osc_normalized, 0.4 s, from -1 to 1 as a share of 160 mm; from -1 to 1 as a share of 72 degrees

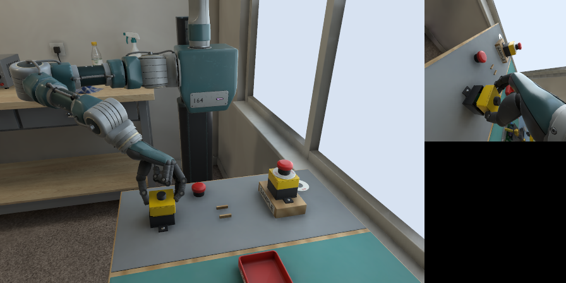R 479 -177 65, 48 0 -88, 0 100 0, 52, tips 15 13 124, 24 79 126, 6 80 126, -10 43 56, -22 42 51. Base. Camera 1019 -175 465, -88 19 -44, 22 98 0

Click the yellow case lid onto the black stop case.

[-0.012, -0.006, -0.002, 0.001, 0.002, 0.007, 0.23, 0.000, 0.000, 0.000, 0.000, 0.000, 0.000, -0.004, -0.007, -0.004, 0.000, 0.000, 0.000, 0.000, 0.000, 0.000, 0.000, 0.000, 0.000]
